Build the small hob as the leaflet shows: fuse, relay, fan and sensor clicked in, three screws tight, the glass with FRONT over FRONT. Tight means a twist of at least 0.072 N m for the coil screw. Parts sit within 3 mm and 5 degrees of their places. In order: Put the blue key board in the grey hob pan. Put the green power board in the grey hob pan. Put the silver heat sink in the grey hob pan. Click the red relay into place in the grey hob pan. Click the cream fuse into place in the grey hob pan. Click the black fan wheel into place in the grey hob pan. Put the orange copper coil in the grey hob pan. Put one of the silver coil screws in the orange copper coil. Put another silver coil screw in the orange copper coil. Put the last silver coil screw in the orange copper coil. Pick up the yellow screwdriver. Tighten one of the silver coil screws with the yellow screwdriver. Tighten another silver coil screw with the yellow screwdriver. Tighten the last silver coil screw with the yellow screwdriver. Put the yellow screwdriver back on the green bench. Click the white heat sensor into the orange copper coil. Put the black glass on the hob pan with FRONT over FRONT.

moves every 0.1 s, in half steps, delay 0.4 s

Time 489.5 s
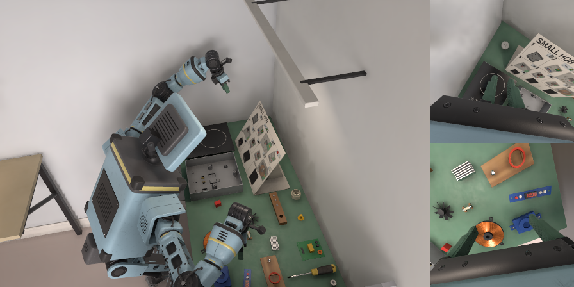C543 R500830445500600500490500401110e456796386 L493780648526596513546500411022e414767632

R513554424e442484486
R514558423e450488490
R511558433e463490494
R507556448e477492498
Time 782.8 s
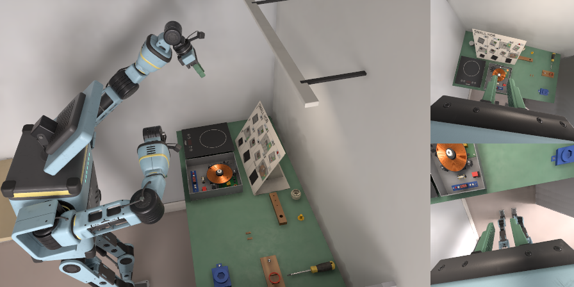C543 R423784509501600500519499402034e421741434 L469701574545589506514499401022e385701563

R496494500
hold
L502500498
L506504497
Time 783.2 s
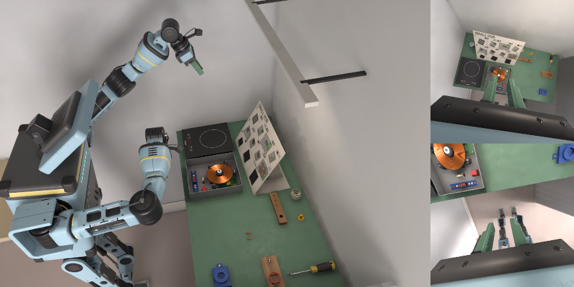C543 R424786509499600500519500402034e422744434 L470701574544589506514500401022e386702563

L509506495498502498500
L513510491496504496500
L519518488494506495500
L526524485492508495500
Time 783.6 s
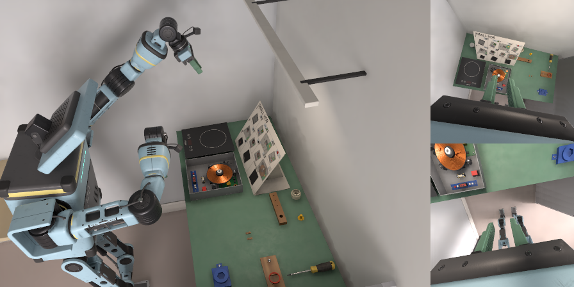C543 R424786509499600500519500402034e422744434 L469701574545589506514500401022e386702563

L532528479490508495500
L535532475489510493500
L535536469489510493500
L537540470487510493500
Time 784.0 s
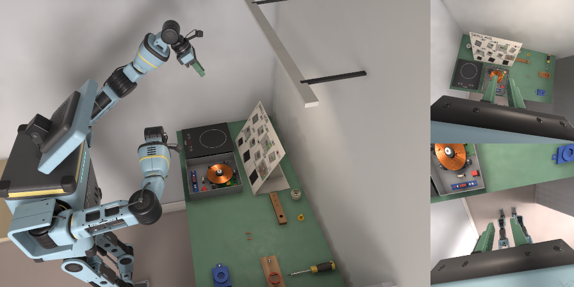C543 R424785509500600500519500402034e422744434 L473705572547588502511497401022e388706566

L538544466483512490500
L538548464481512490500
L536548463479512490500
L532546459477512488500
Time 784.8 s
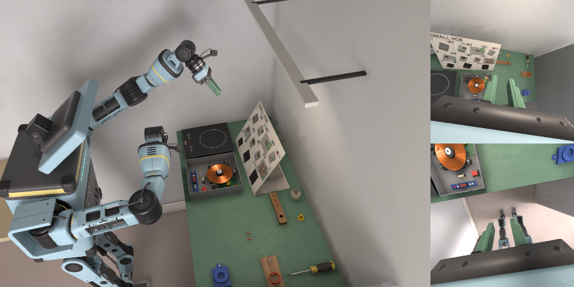C543 R424785509500600500519500402034e422744434 L489723558556579475493474404022e396726573

L506540464465506488500
L497536470461506488500
L492532475459504488500
L488528483459502490500e479586528
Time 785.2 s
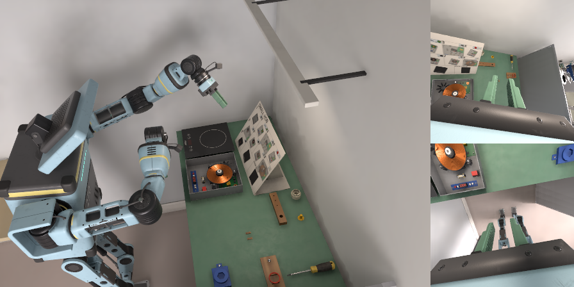C543 R424785509500600500519500402034e422744434 L494734549560566454483454413022e397742579

L481526490459502492500e471582527
L476528496459500492500e465586525
L474528503459498492500e460586522
L473536513460494494500e456586522
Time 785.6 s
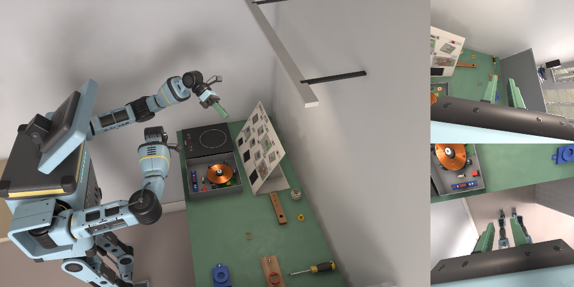C543 R424785509500600500519500402034e422744434 L493742542563544436476433430022e394761585

L472540521464492494500e450582517
L473550527466490495500e444578514
L475556532468488497500e440574512
L476568536472484499500e439572510
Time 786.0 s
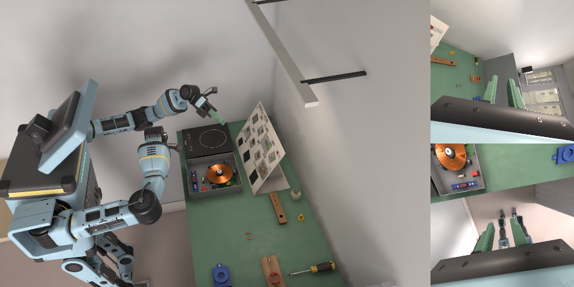C543 R424785509500600500519500402034e422744434 L488748542566519427472417452022e385780590

L476572540476482500500e435568508
L473572544478480500500e431560507
L469574547480480500500e427554505
L465576547480478502500e425550505
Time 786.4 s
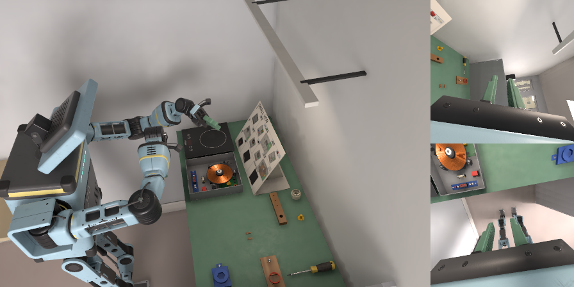C543 R424785509500600500519500402034e422744434 L482760548572500431473408472022e372796593

L461574548482478502500e423544504
L459572548484478502500e423538504
L455566548486476503500e423530502
L451566547487476505500e421524502
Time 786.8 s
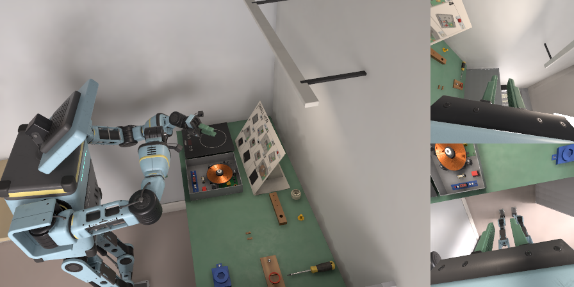C543 R424785509500600500519500402034e422744434 L476776558582490444476404483022e356808595

L449562545489478505500e423518502
L449560545489478505500
L447554543489478505500
L448550541491478505500
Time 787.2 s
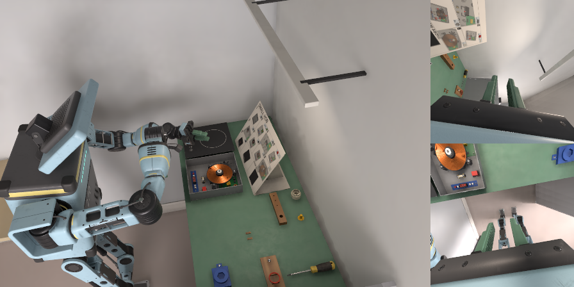C543 R424785509500600500519500402034e422743434 L466791568591486460481402491022e339815596

L446546539493478505500
L446542537495480508500
L448538533495482508500e442486514
L451534531495482506500e446498497
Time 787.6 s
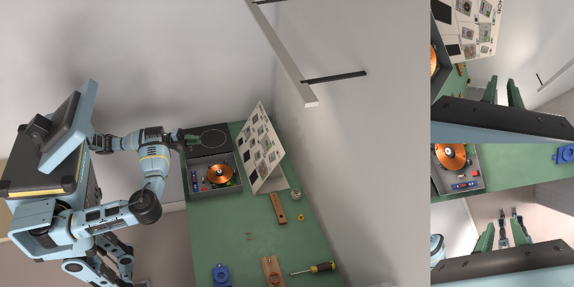C543 R424785509500600500519500402034e422744434 L455803577596487477486401496022e323818595

L453532527495482506500e450496495
L455526526498484504500e456490502
L457524524498486504500e460488500
L460524522499488506500e462490500
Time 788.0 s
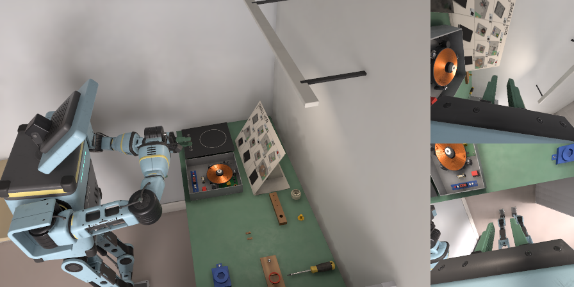C543 R424785509500600500519500402034e422744434 L443812585599492492492400498022e310816597

L466516519500490504500e468490501
L468520515497490506500e472490501
L473510513500490504500e476490500
L477510512500492504500e480490502
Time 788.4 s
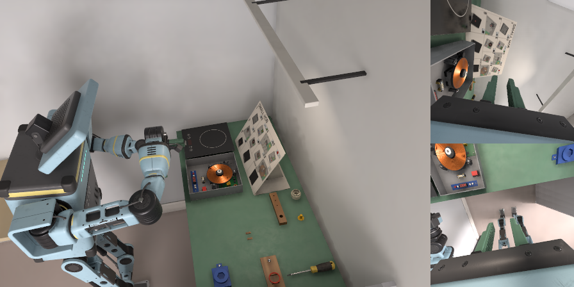C543 R424785509500600500519500402034e422743434 L433818591600495503495400499022e301813597

L481510510500494502500e484492502
L487508507500496502500e488496499
L491504505e492498497
L494502501e496498500
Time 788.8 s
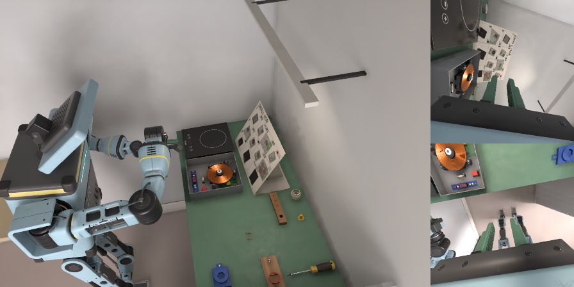C543 R424785509500600500519500402034e422743434 L426821594599499510499400500022e295811598

Le498498502
hold
hold
hold
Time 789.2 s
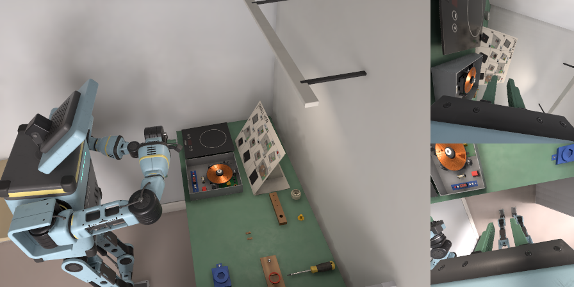C543 R424785509500600500519500402034e422744434 L424823595599500513500400500022e293810597

R510502499500492500486 L499508512500498500500
R522504498500484500500 L497518526
R531508495500478500500 L497528534
R535508495500474500500 L494532538e495524465
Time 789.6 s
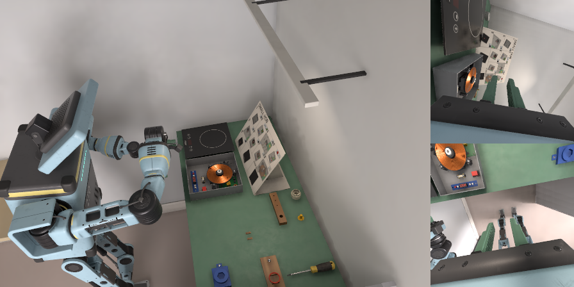C543 R424785509500600500519500402034e422744434 L424823595599500513500400500022e293810598

R537506496500474500500 L494536540500498500500e503494510
R543508496500468498500 L493546552e516458560
R553512495500460498500 L493556566e527446575
R557510494500458500500 L493558574e536454564
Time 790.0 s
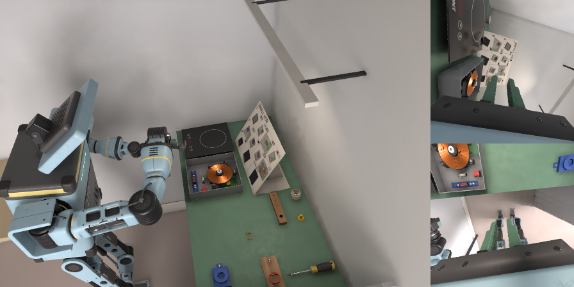C543 R429786508500600500532500405020e422745434 L423827601599500514500400500022e292815591

R557512492498460500500 L491564573498498500500e538470544
R549506495500464498500 L493558566
R539506496500470498500 L496556556500498500500
R526506497500478500500 L500552544
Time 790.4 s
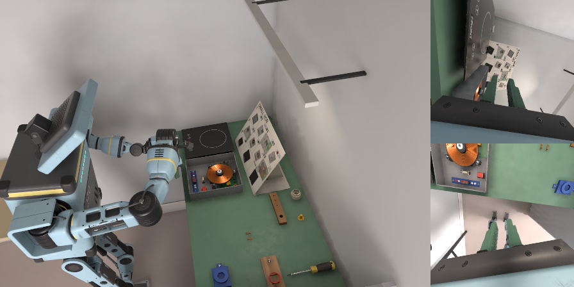C543 R439788507500600500556500417020e422746434 L421838613599500514500400500022e298805605

R518502498500486500500 L503544530
R510502499 L504532519
R502502500500498498500 L503520510
L501510506
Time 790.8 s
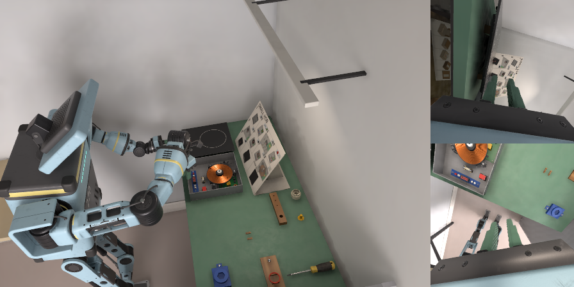C543 R449790506500600500574500433020e422746435 L420850627599500515500400500022e306804608

hold
hold
hold
hold
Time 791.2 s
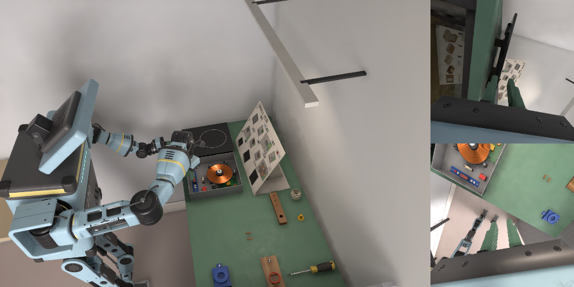C543 R450791506501600500578500437020e422746435 L421856631599500516500400500022e310806608

L512504503
L526508505
L534508503
L536506504
L540502506
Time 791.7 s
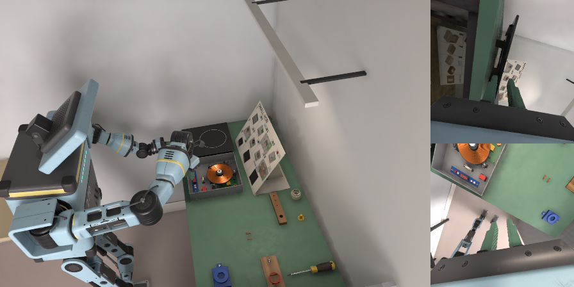C543 R450791506501600500577500437020e422746435 L422857631599500516500400500022e311806607

L540500506
L532500505
L520500504
L510500501
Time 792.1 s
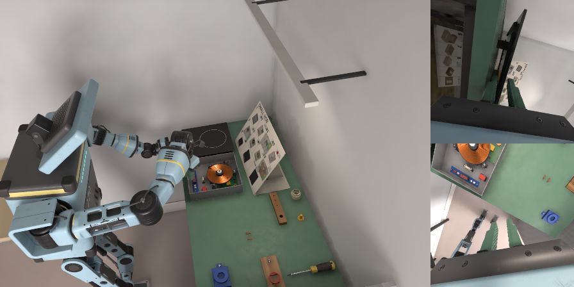C543 R450791506501600500577499437020e422746435 L429858632599500516500400500022e319809606

hold
hold
L498500500500500500478
hold
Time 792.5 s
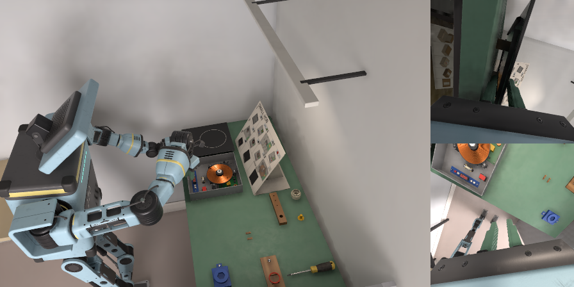C543 R450791506501600500577500437020e422746435 L435858633599500516500400500022e324810605

hold
hold
hold
L490500499
L480500498
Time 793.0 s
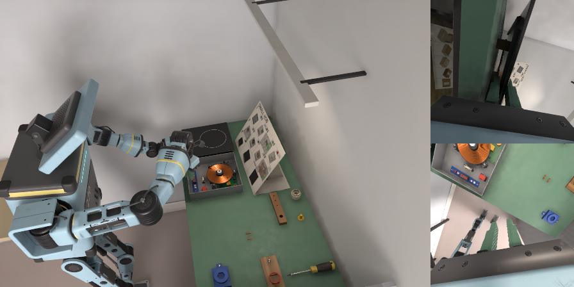C543 R450791506501600500577500437020e422746435 L434858633599500516500400499012e323810605

L474500495
L472500495
L478500498
L486500499496500498514
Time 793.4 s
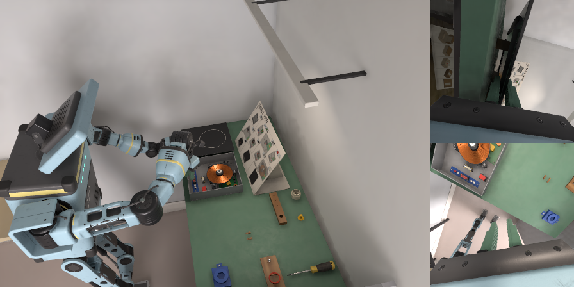C543 R450791506501600500577500437020e422746435 L433858633599500515501400498012e322809606

L494500499496498498510
hold
L500498500500500500500
L502500500
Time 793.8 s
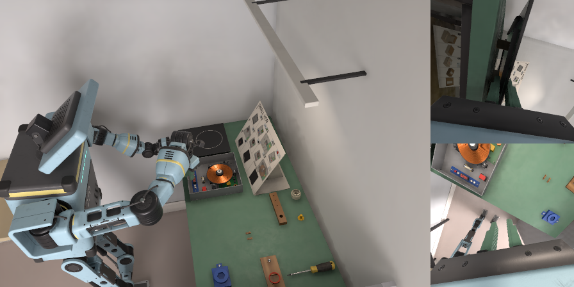C543 R450791506501600500577500437020e422746435 L428858632599500515500400499020e318808606

L510500501
L520500502
L526500505
L526500505
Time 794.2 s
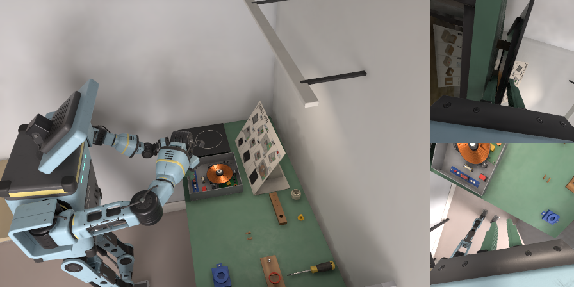C543 R450791506501600500577500437020e422746435 L428858632599500516500400500022e317809606

L520500502
L512500501
hold
hold
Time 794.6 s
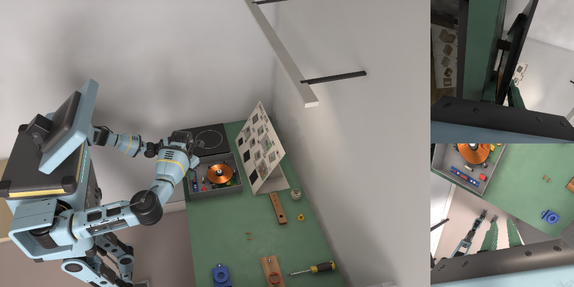C543 R450791506501600500577500437020e422746435 L433858633599500516500400500022e322809605

L500502500500500500478
hold
L500500500
hold
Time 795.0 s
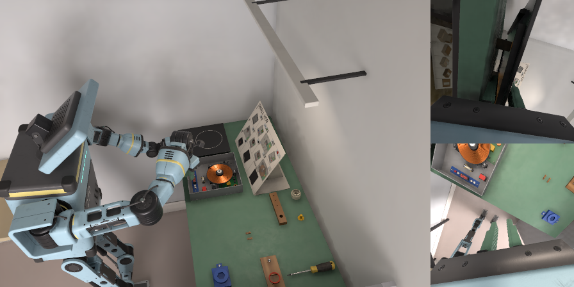C543 R450791506501600500577500437020e422746435 L434858633599500516500400500022e323810605

L498498500
L494486499497500494500
L490468499497500490500
L488444499500500484500
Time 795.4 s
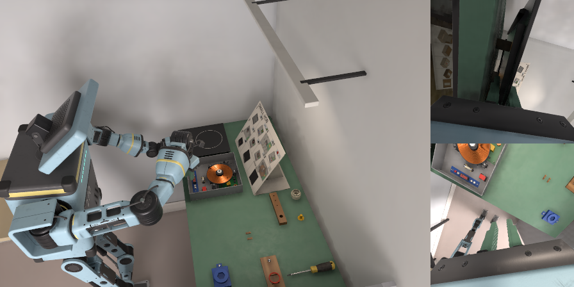C543 R450791506501600500577500437020e422746435 L434858633599500516501400498012e323810605

L486432499504500480500
L488434499504500480500
R500500498 L492436499504500480500
L494452499504500484500
